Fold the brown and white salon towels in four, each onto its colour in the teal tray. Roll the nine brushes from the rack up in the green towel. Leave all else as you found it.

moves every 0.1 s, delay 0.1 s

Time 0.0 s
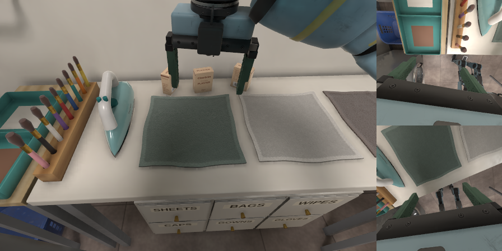C549 R510556323500600500598500482110e572532289 L387551306500600500598500483110e362504233 E509549

hold
E491501
E469504
E436509
E403514
E376518
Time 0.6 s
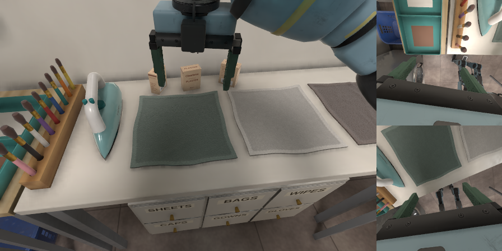C550 R500556324500600500600500493110e565532297 L380551293500600500600500493110e363504218 E503549

E361520
E359520
E370518
E394515
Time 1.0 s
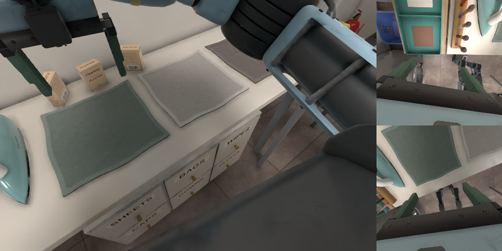C554 R451555310500600500588500547110e521531323 L366550221500600500588500547110e392502149 E471554

E428510
hold
hold
hold
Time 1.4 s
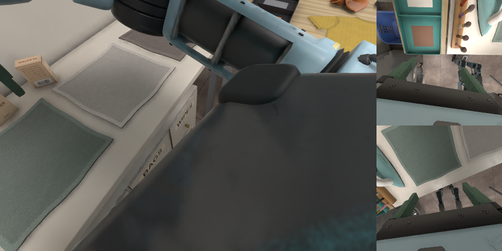C557 R426554288500600500564500576110e486530325 L380549174500600500564500577110e430502116 E449557

hold
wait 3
E494492
E478469
E455436
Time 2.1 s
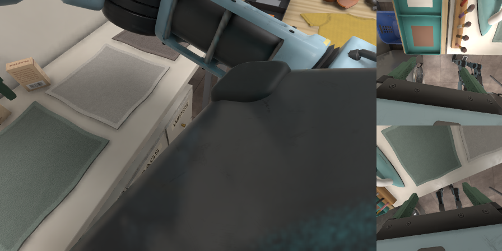C557 R425554286500600500563500578110e484530325 L381549171500600500563500578110e433502114 E448557

E433405
E420386
E420385
E433403
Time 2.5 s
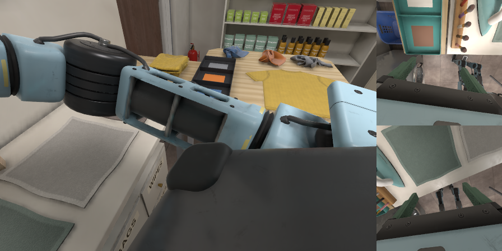C537 R415560263500600500542500591110e463536315 L400555141500600500542500591110e464508098 E434537

E456436
hold
hold
hold
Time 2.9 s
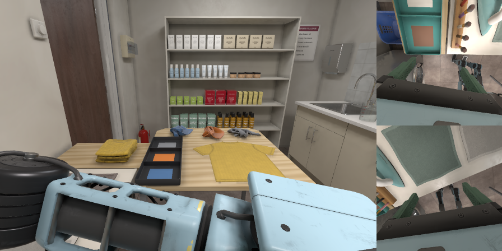C518 R409567241500600500520500598110e444543303 L424562119500600500520500598110e496514092 E421518

hold
hold
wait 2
E511506
E536518
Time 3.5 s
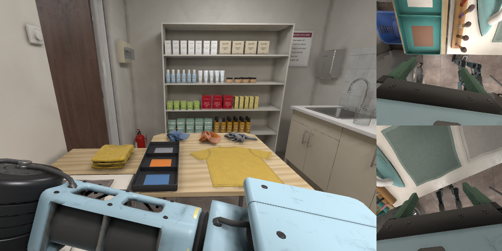C517 R409567241500600500519500598110e444543302 L425562118500600500519500598110e497515092 E421517

E569535
E601551
E627564
E643572
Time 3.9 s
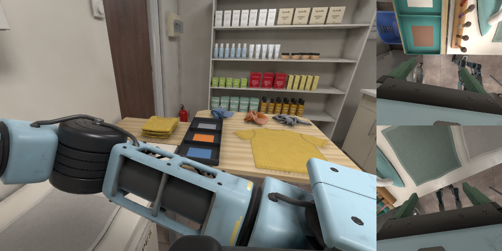C526 R417564268500600500548500588110e468540316 L395559146500600500547500588110e456512100 E438526

E648575
E640571
E621561
E592546
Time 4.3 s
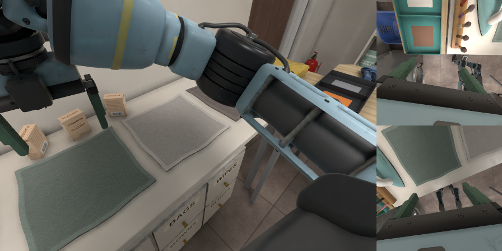C544 R455558311500600500590500543110e525534320 L366553225500600500590500544110e388505152 E474544

E556528
hold
hold
hold
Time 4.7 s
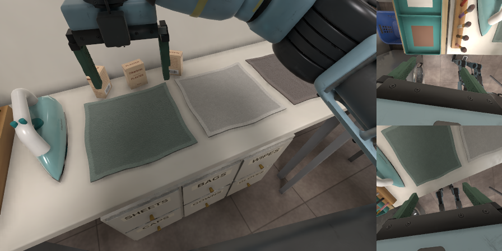C551 R476555321500600500598500519110e546532312 L368550261500600500598500520110e371503184 E488551

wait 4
B500499500
B501496500
B503493500
B504490500
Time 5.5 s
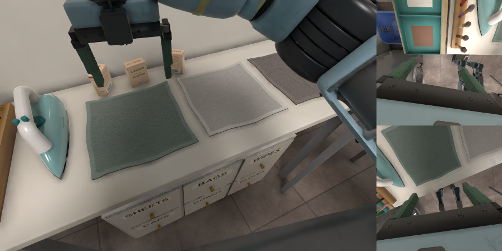C552 R476555321500600500598500519110e547531312 L369550261500600500598500519110e372503185 E488552

B505487500
B506485500
B507482500
B508480500
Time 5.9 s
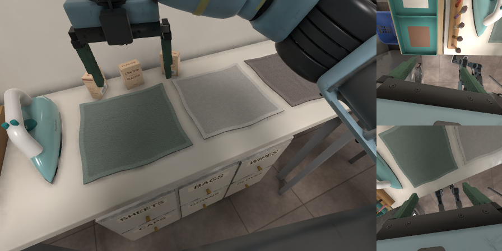C552 R476555321500600500598500519110e547531312 L368550261500600500598500519110e371503185 E488552

B509477500
B510475500
B511472500
B512470500
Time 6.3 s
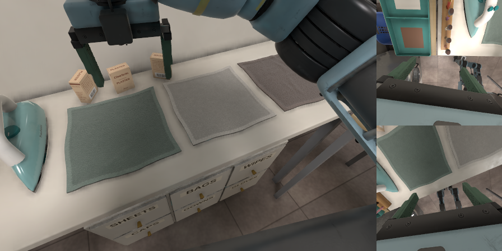C552 R476555321500600500598500519110e547531312 L368550261500600500598500519110e371503185 E488552

B512469500
B513467500
B514465500
B514464500
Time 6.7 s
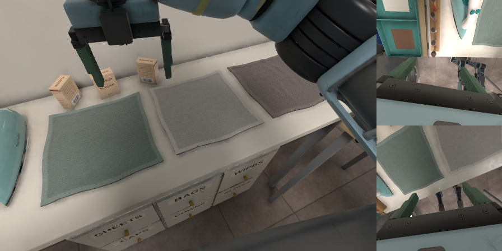C552 R476555321500600500598500519110e547531312 L368550261500600500598500519110e371503185 E488552

B514463499
B515462499
B515461500
B515460500
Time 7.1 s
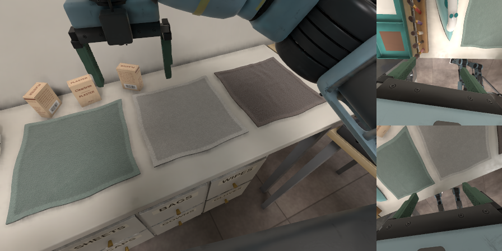C552 R476555321500600500598500519110e546531312 L368550261500600500598500519110e371503185 E488552

B516460500
B516460500
B515461500
B515461500
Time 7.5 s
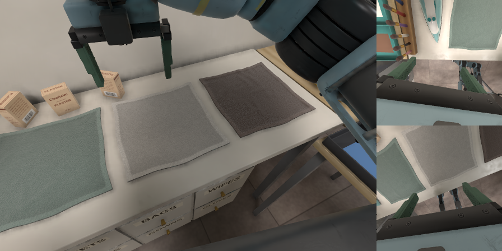C552 R476555321500600500598500519110e546531312 L368550261500600500598500519110e371503184 E488552

B515461500
B515462500
B515463500
B514464500
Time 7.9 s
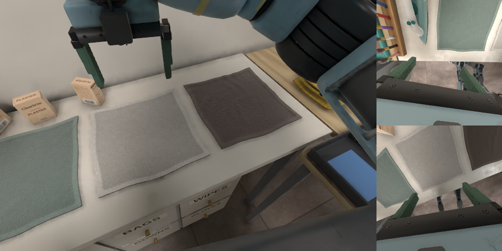C552 R476555321500600500598500519110e546531312 L368550261500600500598500519110e371503184 E488552

B513466500
B513468500
B512469500
B511471500
